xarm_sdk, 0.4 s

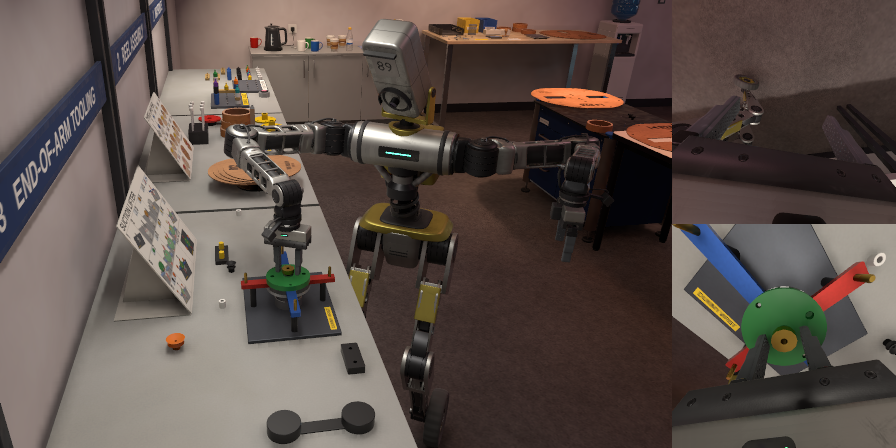R 461 -185 116, 0 0 -100, 10 -100 0, 42. L 199 470 187, 0 0 -100, 99 15 0, 110. Base. Camera 1658 371 877, -85 -30 -43, -35 94 2
right.set_servo_cartesian([460.5, -184.8, 116.2, -180.0, -0.2, 5.6])
right.set_gripper_position(323)
left.set_servo_cartesian([198.9, 469.6, 186.9, 179.9, 0.0, 98.4])
left.set_gripper_position(850)
base.move(0.0, 0.0, 0.0)

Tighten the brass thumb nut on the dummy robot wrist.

right.set_servo_cartesian([460.4, -184.9, 115.6, -180.0, -0.1, 54.1])
left.set_servo_cartesian([199.0, 469.4, 187.1, 179.9, 0.0, 98.4])
base.move(-0.3, 0.0, 0.0)
